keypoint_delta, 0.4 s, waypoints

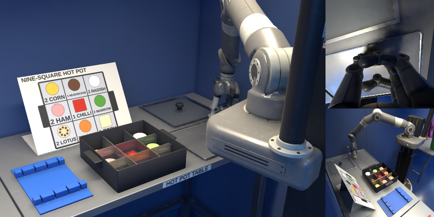R 289 686 1577, -1 100 -1, 95 2 31, 47, tips 0 -55 188, 30 -25 119, 0 15 189, -30 -25 119. Base. Camera 725, 1 38 92, 100 -3 0

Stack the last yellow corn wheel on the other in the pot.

R498436498513500506485499496t500502500i500500500m500496499r500500500
